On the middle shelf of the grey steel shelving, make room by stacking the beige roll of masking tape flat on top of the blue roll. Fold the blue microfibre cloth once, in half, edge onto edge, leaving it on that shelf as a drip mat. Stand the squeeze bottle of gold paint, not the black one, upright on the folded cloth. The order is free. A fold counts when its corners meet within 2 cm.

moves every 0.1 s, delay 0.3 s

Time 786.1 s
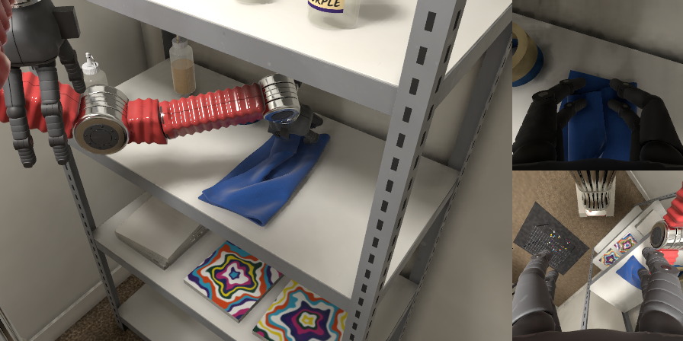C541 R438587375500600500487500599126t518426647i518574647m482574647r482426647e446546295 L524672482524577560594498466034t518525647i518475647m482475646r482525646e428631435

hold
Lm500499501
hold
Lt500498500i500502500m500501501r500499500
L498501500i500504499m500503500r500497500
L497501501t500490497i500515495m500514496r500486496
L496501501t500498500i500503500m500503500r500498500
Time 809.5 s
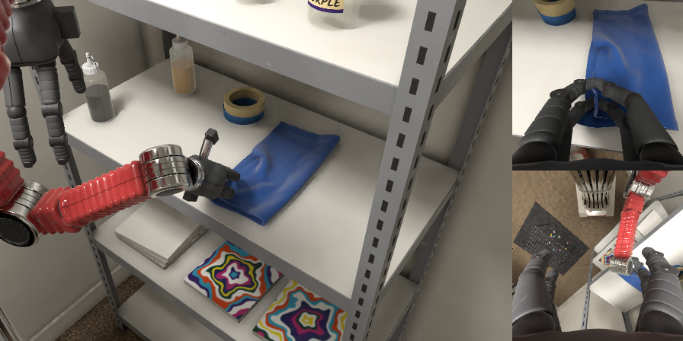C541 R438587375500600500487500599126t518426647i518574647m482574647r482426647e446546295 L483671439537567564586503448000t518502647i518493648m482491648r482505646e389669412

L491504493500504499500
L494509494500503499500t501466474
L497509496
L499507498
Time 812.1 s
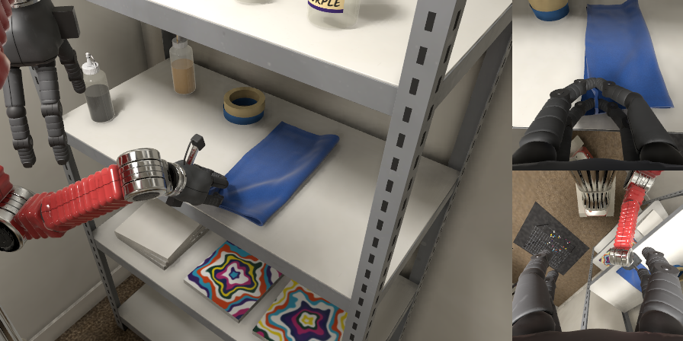C541 R438587375500600500487500599126t518426647i518574647m482574647r482426647e446546295 L479673434544567560581501441000t519502647i518493648m482491648r482505646e382672411

Lt500516500i500489499m500492499r500512500
Lt500516501i500486500m500489499r500515500
Lm500488500r500516502
Lm500493500r500509501
Lm500498500
Lr500502500
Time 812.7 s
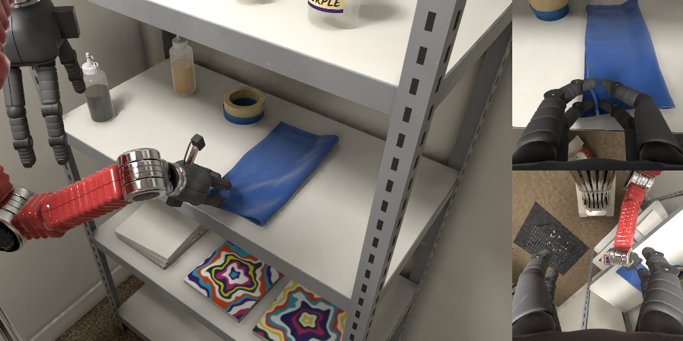C541 R438587375500600500487500599126t518426647i518574647m482574647r482426647e446546295 L479673434544567560581501441012t519515646i518487646m482486646r482513646e382672411

hold
Lr500501500
hold
Lr500500501
L499499500500500501500r500499501
L497498501502501503500
L494497503503503505500r500499500e500501508
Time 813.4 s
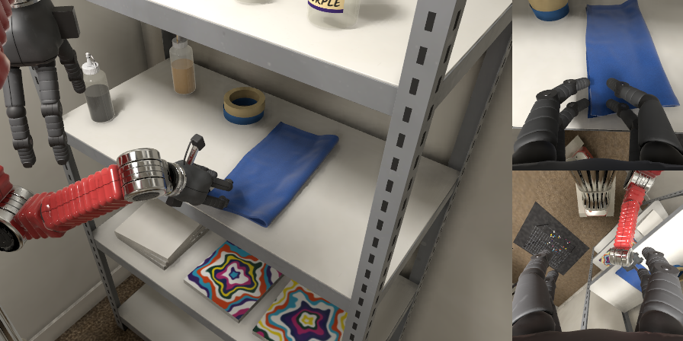C541 R438587375500600500487500599126t518426647i518574647m482574647r482426647e446546295 L479673434544567560580501441024t519520647i518480646m482479646r482522646e382672411

L491496505504504507500r500499500
L489496506505504507500r500498499
L488498506503503505500
L488500505
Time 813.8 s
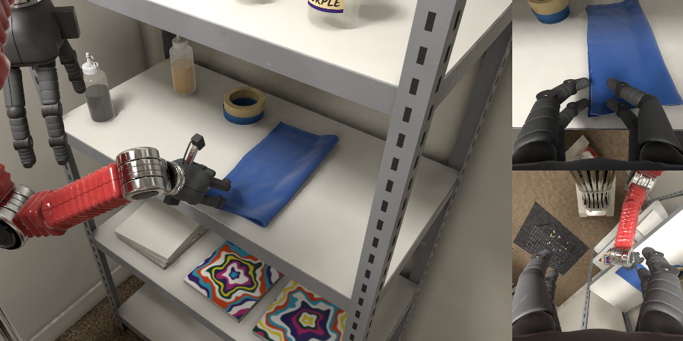C541 R438587375500600500487500599126t518426647i518574647m482574647r482426647e446546295 L477672435542567561579505439024t519520647i518480646m482480646r482522647e382672413

L489500506
L490498506
L492490504
L494481502e503498493
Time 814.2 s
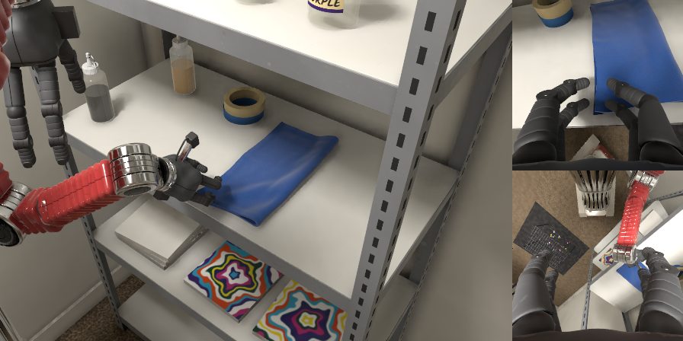C541 R438587375500600500487500599126t518426647i518574647m482574647r482426647e446546295 L473672437540568562576514436024t519520647i518480646m482480646r482520646e380673415

L493476504e504498487
L489475507e503499491
L488479508e501499492
L490485506e500499494
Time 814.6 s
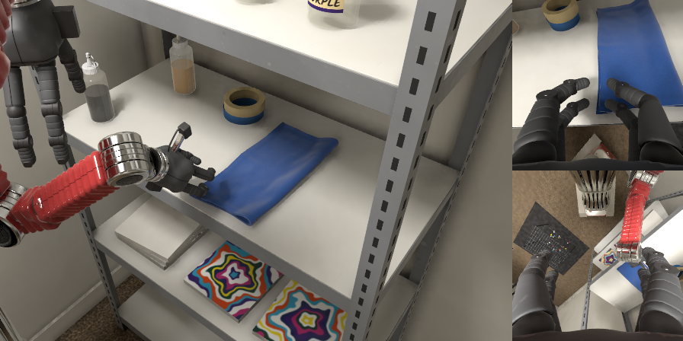C541 R438587375500600500487500599126t518426647i518574647m482574647r482426647e446546295 L469667439540568562576513436024t519520647i518480646m482480646r482520646e378673415

L494492503
hold
L500498500501500500500
hold
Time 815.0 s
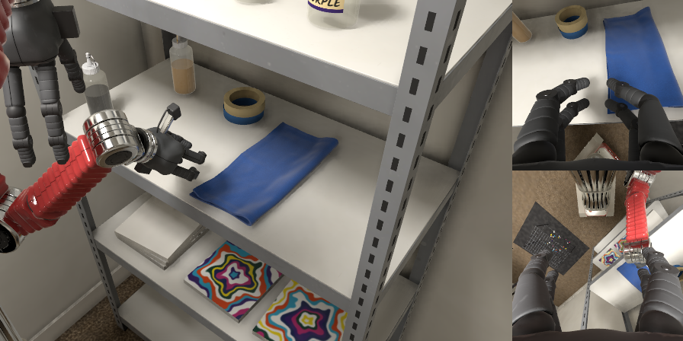C541 R438587375500600500487500599126t518426647i518574647m482574647r482426647e446546295 L465660442540568562576513436024t519520647i518480646m482480646r482520646e379673411

L499499502t500502499i500498500m500499500r500502500
L497499510500499499500t500505499i500494500m500495500r500505500
L494499520501497498500t500508500i500491500m500492500r500509500
L490499533502496497500t500510500i500489500m500489500r500511500
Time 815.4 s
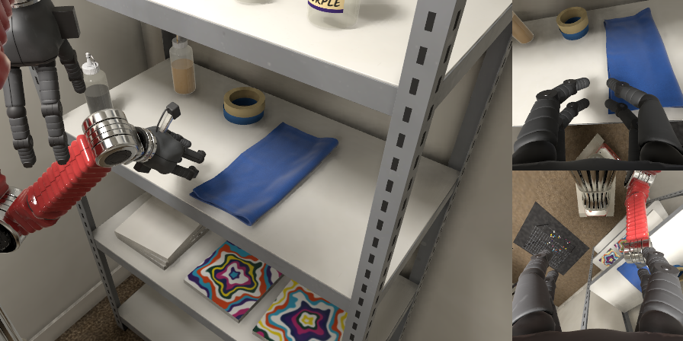C541 R438587375500600500487500599126t518426647i518574647m482574647r482426647e446546295 L465659442540567562576514436024t519520647i518480646m482480646r482520646e379673411

L488499542503496496500t500511500i500489500m500489500r500511500e488505522
L488498545503495496500t500511500i500489500m500488500r500511500e488504524
L488499545502495496500t500511500i500489500m500489500r500512500e488503522
L487499546502495496500t500511500i500488500m500488500r500512500e487502521
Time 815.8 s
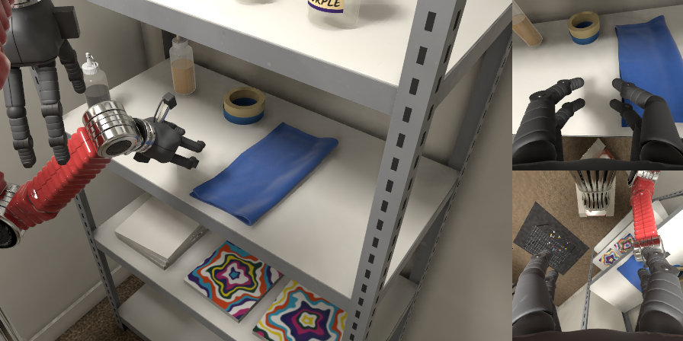C541 R438587375500600500487500599126t518426647i518574647m482574647r482426647e446546295 L462659454539565565579513440044t519530646i518470647m482470646r482530646e377674415

L487499545503494496500t500511500i500488500m500488500r500512500e487502521
L487498546503494495500t500511500i500488500m500488500r500512500e487501520
L488498546503495495500t500510500i500489500m500489500r500511500e488500519
L488499544503495496500m500493500r500507500e489500519
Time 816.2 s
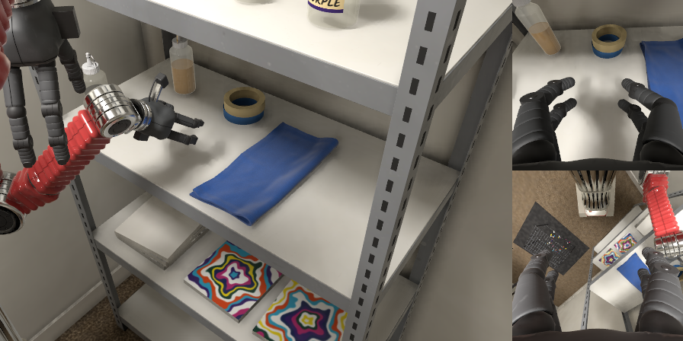C541 R438587375500600500487500599126t518426647i518574647m482574647r482426647e446546295 L457659474538560570584510446072t519544646i518457647m482457647r482544647e372675425

L488499545503495496500e489499519
L487499546503495496500e490498519
L487499545503495496500e491497517
L487498546503495496500e492497517
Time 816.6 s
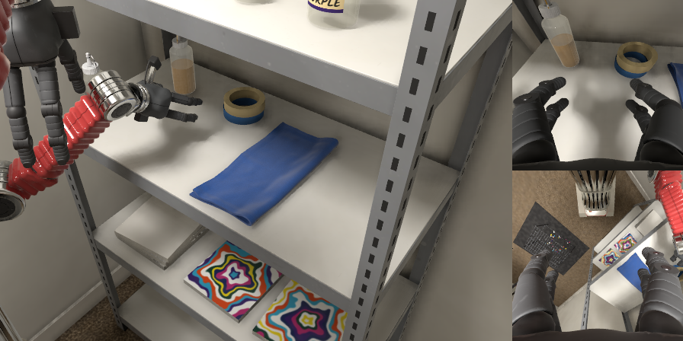C541 R438587375500600500487500599126t518426647i518574647m482574647r482426647e446547295 L451659495536554576589506454095t519556646i518445647m482445647r482555647e367675434

L488498544503495496500e493496517
L490499535502496497500e495497513
L493499525502497497500e497498509
L496499513
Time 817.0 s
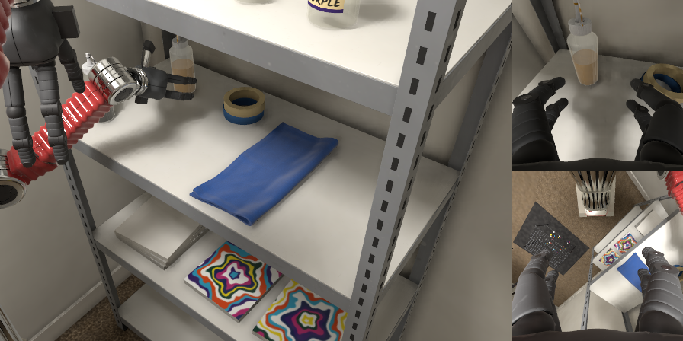C541 R438587375500600500487500599126t518426647i518574647m482574647r482426647e446546295 L447659513533550580592503460096t519556646i518444647m482444647r482556647e363674442

L498498504
hold
hold
L506504511
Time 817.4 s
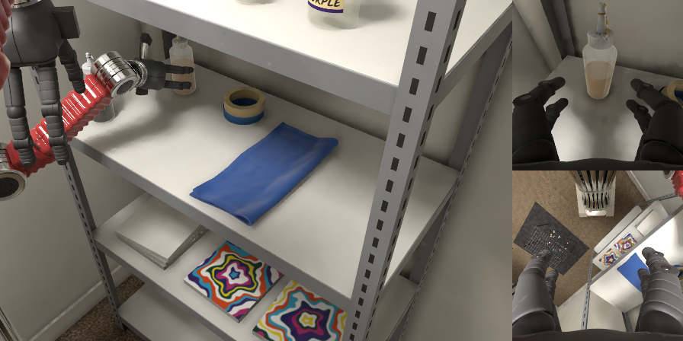C541 R438587375500600500487500599126t518426647i518574647m482574647r482426647e446547295 L443659525531547583593500465096t519556646i518444647m482444647r482556647e361673447

L511509522
L511508524499499500500
L509505523e509493514
L508501522
L507500521500501500500
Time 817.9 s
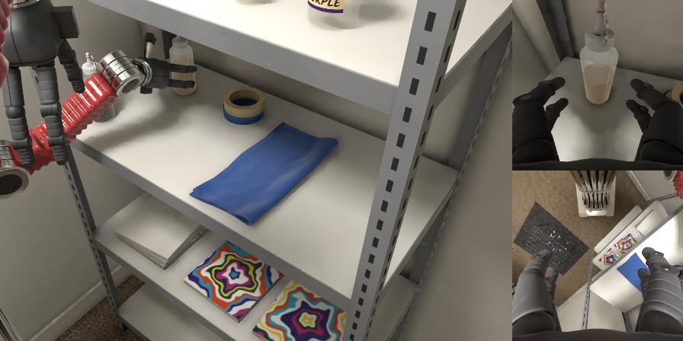C541 R438587375500600500487500599126t518426647i518574647m482574647r482426647e446546295 L445660528531546583594500465096t519556646i518444647m482444647r482556647e363672449

L504499513
hold
hold
Lt500495500i500501500m500501500r500499500
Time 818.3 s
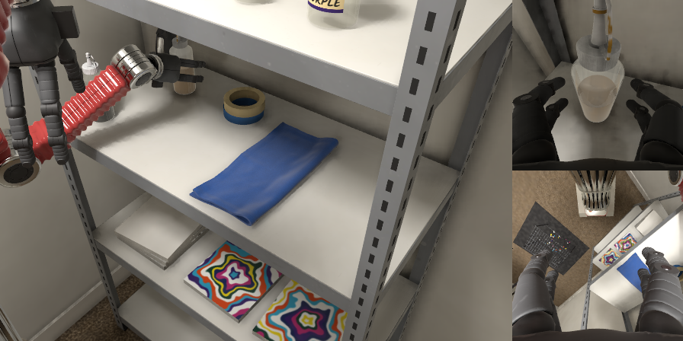C541 R438587375500600500487500599126t518426647i518574647m482574647r482426647e446546295 L450663539531547583594500465096t519556646i518444647m482444647r482556647e367669454

Lt500492500i500505500m500505500r500495500
Lt500489500i500508500m500508500r500492500
Lt500491500i500511500m500511500r500489500
Li500511500m500511500r500489500
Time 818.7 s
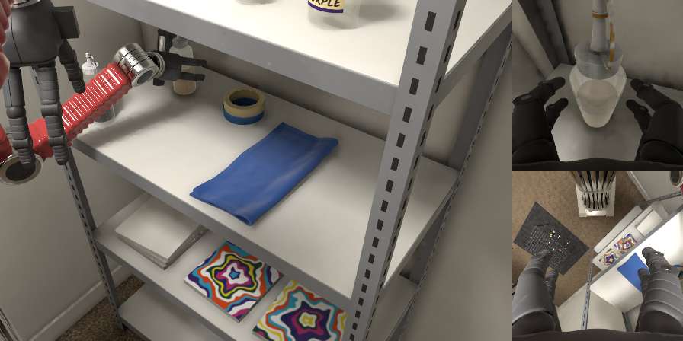C541 R438587375500600500487500599126t518426647i518574647m482574647r482426647e446546295 L450663541531547583594500465095t519555646i518444647m482444647r482556647e368669455

Lt500497500i500511500m500511500r500489500
Lt500496500i500511500m500511500r500489500
Lt500495500i500512500m500512500r500488500
Lt500493500i500505500m500505500r500495500
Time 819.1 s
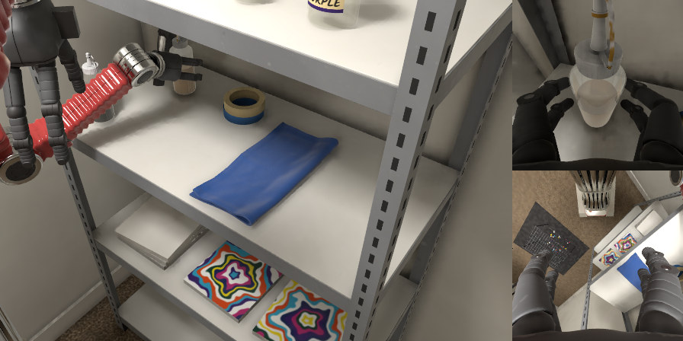C541 R438587375500600500487500599126t518426647i518574647m482574647r482426647e446546295 L450663541531547583594500465072t519543646i518455647m482455647r482545647e368669455

Lt500491500i500505500m500499500r500500499
Lt500499500i500502499m500503499r500497499
Lt500498499i500509498m500510498r500490498
Lt500493498i500517496m500518496r500482497
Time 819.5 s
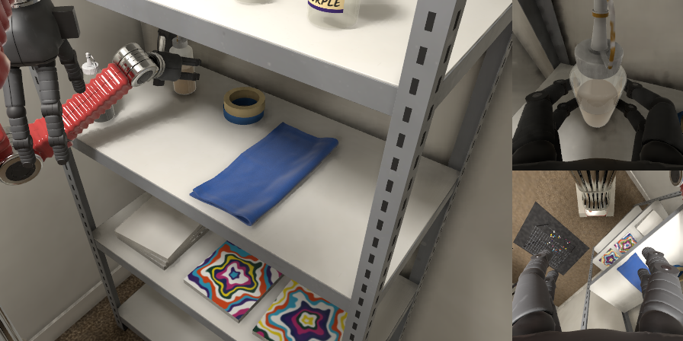C541 R438587375500600500487500599126t518426647i518574647m482574647r482426647e446546295 L450663541531547583594500465055t519538646i518467647m482465647r482535647e368669455

Lt500488498i500521495m500522495r500477495
Li500519495
Lt500490498r500477495
hold
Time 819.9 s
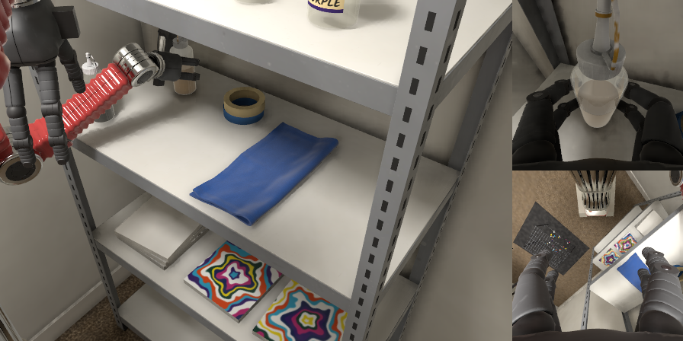C541 R438587375500600500487500599126t518426647i518574647m482574647r482426647e446546295 L450663541531547582594500465048t519534646i518470646m482466646r482535646e368669455

hold
L500488496
L502478490
L504474479501503500500e503500499
L506477467501507500500e498502496
L508486457500510500500e493506490
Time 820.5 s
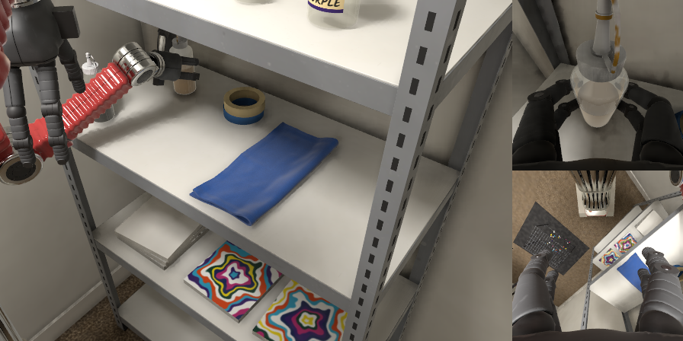C541 R438587375500600500487500599126t518426647i518574647m482574647r482426647e446546295 L451661540531547582594500465046t519532646i518471646m482467646r482535646e368669455

L510494451500512499500e489508486
L510498450500513500500e487508485
L510499450500514500500e488506486
L511499450500514500500e489505487
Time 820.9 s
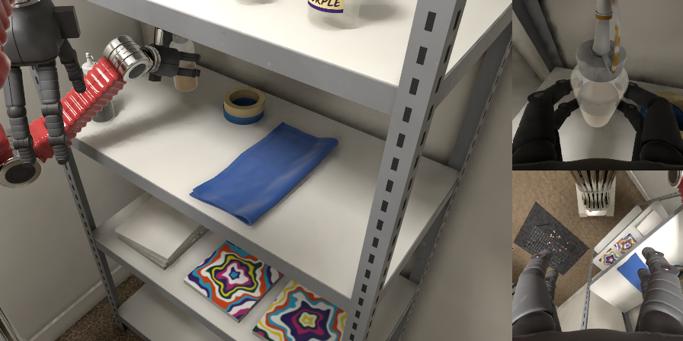C541 R438587375500600500487500599126t518426647i518574647m482574647r482426647e446546295 L454653526539547579590500456046t519532646i518471646m482467646r482535646e368670453

L513498451500514500500e492504489
L516498452499514500500e496503491
L519499454499515500500e499502494
L522499457500515500500e503501496
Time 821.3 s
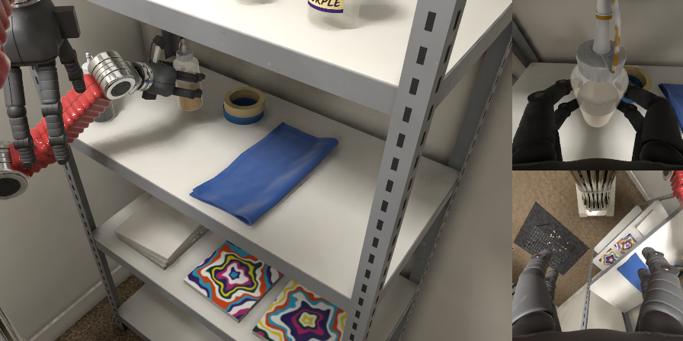C541 R438587375500600500487500599126t518426647i518574647m482574647r482426647e446546295 L458653507552547571580500441046t519532646i518471646m482467646r482535646e363673446

L525498459500515500500e507500498
L529497461500515500500e512499500
L532498462500516500500e515498502
L535499464500517500500e517496504
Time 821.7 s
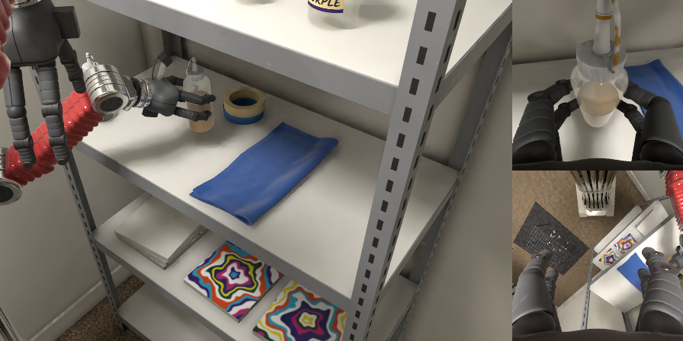C541 R438587375500600500487500599126t518426647i518574647m482574647r482426647e446546295 L467653486567547558565500424046t519532646i518471646m482467646r482535646e362674443

L536498466499516499500e520494505
L536498467499516499500
L533500469500515500500
L524505477500511500500
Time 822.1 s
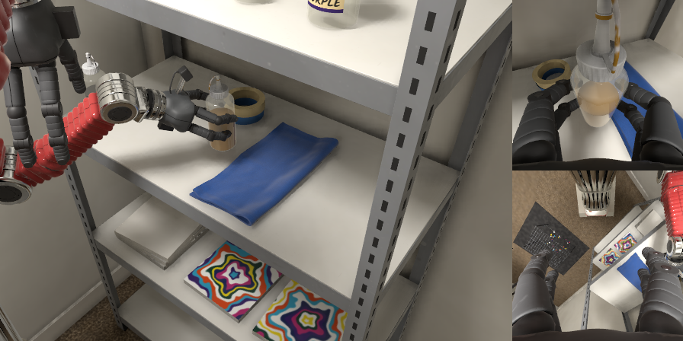C541 R438587375500600500487500599126t518426647i518574647m482574647r482426647e446546295 L483653466579547539543501410046t519532646i518471646m482467646r482535646e369673444

L513511488500506500500
L504512495500503500500
L500509499
L499505500
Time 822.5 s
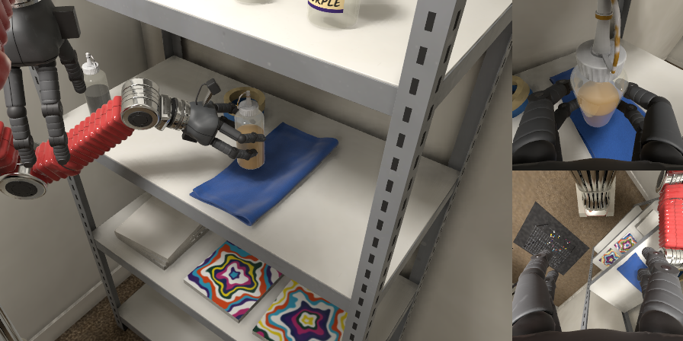C541 R438587375500600500487500599126t518426647i518574647m482574647r482426647e446546295 L497654453586547522524500403046t519532646i518471646m482467646r482535646e378670444

hold
hold
hold
hold
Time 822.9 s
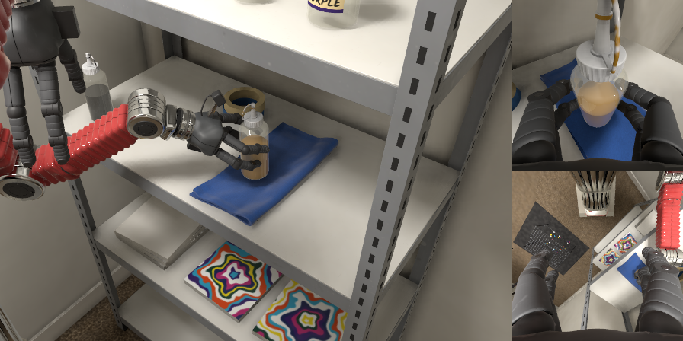C541 R438587375500600500487500599126t518426647i518574647m482574647r482426647e446546295 L499659451586547519522501402046t519532646i518471646m482467646r482535646e376671444

hold
L499499500
L499501500
L499503500
L499503500
L499503500
L499503499
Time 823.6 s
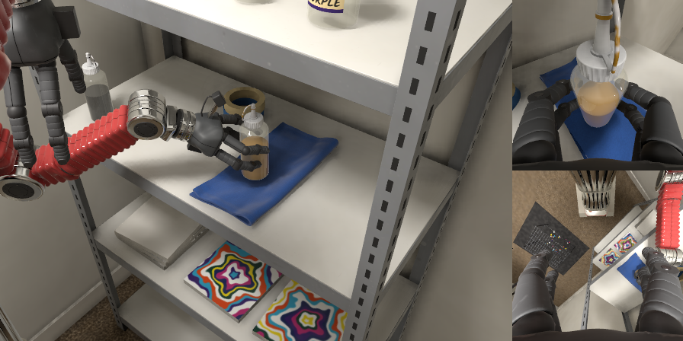C541 R438587375500600500487500599126t518426647i518574647m482574647r482426647e446546295 L499660451586547519522500402046t519532646i518471646m482467646r482535646e376671444

L499497500
L499497500
hold
hold
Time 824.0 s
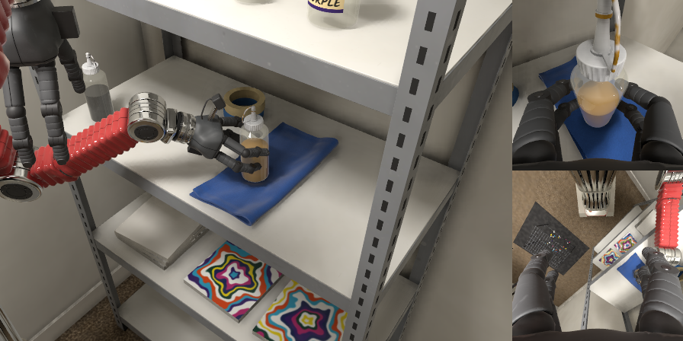C541 R438587375500600500487500599126t518426647i518574647m482574647r482426647e446546295 L499661451586547519522500402046t519532646i518471646m482467646r482535646e375671443

hold
hold
Lt500494499i500513497m500515497r500484497
Lt500498500i500504500m500504500r500495500
L499499500t500501500i500499500m500499500r500501500
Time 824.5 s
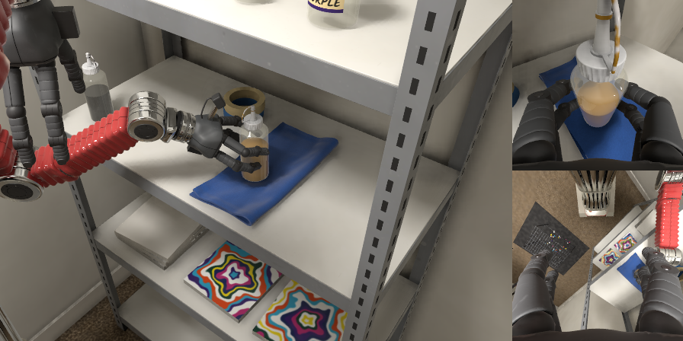C541 R438587375500600500487500599126t518426647i518574647m482574647r482426647e446546295 L499661451586547519522500402046t519532646i518471646m482467646r482535646e376671443

hold
Lt500501500
Li500499500m500499500r500501500
Lt500503500i500497500m500497500r500503500
Lt500508500i500490500m500492500r500507500
Lt500510500i500487500m500490500r500509500
Lt500511500i500486500m500489500r500511500
Lt500510500i500488500m500490500r500511500
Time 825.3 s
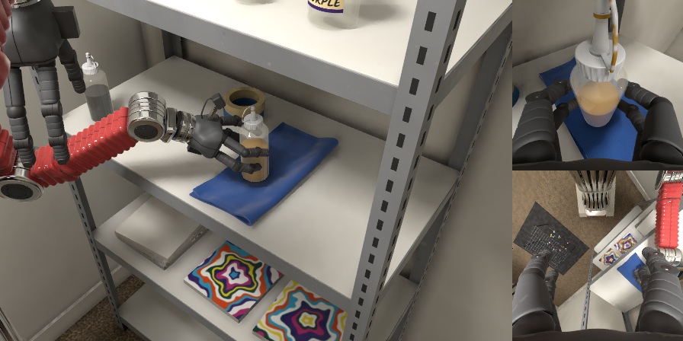C541 R438587375500600500487500599126t518426647i518574647m482574647r482426647e446546295 L499661451586547519522500402054t519536646i518467646m482463646r482538646e375671443

Lr500507500
Lr500502500
hold
hold
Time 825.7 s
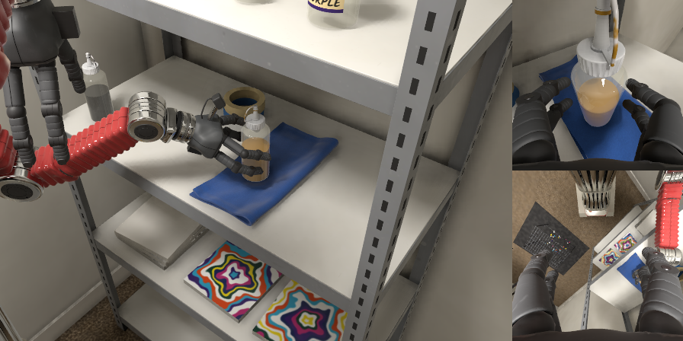C541 R438587375500600500487500599126t518426647i518574647m482574647r482426647e446546295 L499661451586547519522500402083t519550646i518451647m482450647r482551647e375671443

hold
L496498499
L485495496
L473491494
L468488493
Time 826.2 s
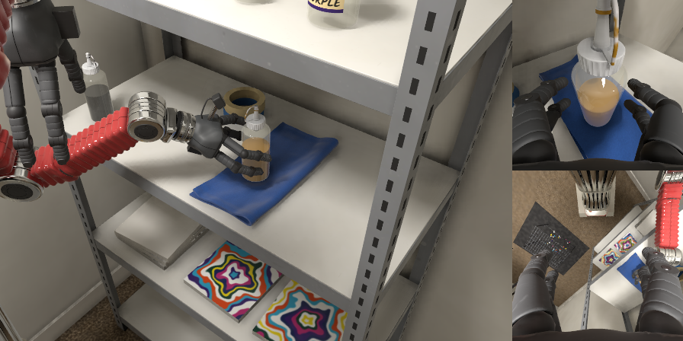C541 R438587375500600500487500599126t518426647i518574647m482574647r482426647e446546295 L499661451586547519522500402087t519552646i518449646m482448646r482552647e375671443

L467485493e478504502
L466478493e482502504
L468475494e487501503
L481484496
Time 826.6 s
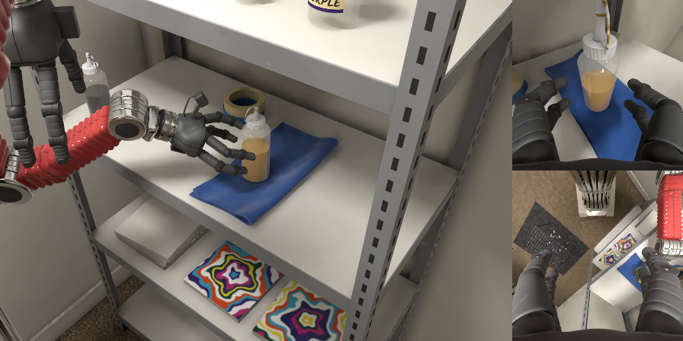C541 R438587375500600500487500599126t518426647i518574647m482574647r482426647e446546295 L489658449586547519522500402087t519552646i518449646m482448646r482552647e369673443

L493493498
hold
hold
L500499500
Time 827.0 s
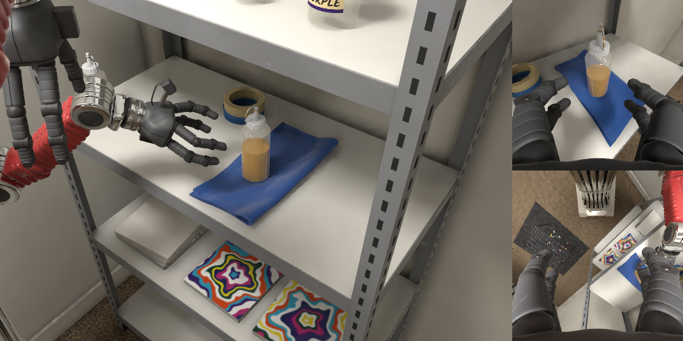C541 R438587375500600500487500599126t518426647i518574647m482574647r482426647e446546295 L477650447586547519522500402087t519552646i518449646m482448646r482552647e363674444

hold
L498498502500498500500
L494497504500495500500
L490496507500491499500
L486495510500487499500
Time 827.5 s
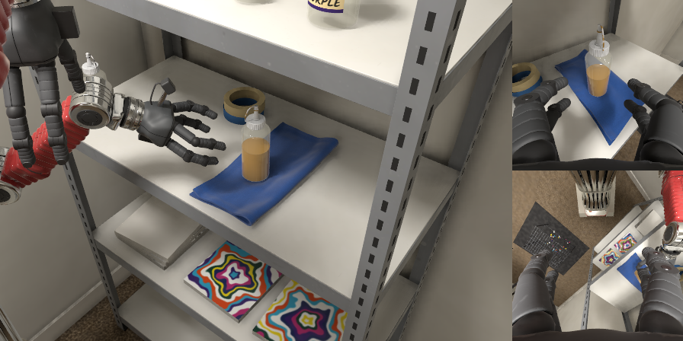C541 R438587375500600500487500599126t518426647i518574647m482574647r482426647e446546295 L477650446586547519522500402087t519552646i518449646m482448646r482552647e363674444

L484494512500484500500
L485494512500483501500e504503483
L485494513500483500500e505502485
L485495513500484500500
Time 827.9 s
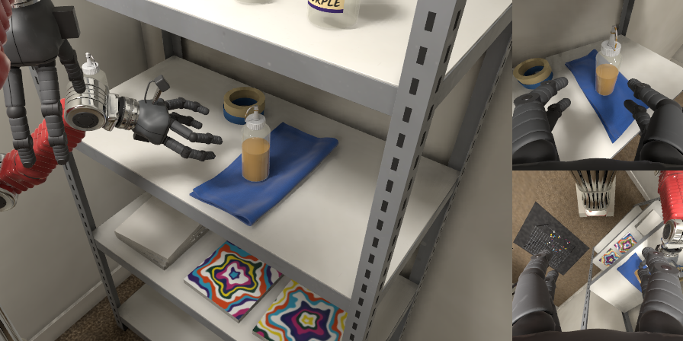C541 R438587375500600500487500599126t518426647i518574647m482574647r482426647e446546295 L474649449584546528531500405087t519552646i518448646m482448646r482552647e362675439

L484494512500484500500
L485493512500484500500
L487495511500486500500
L490496508501489500500
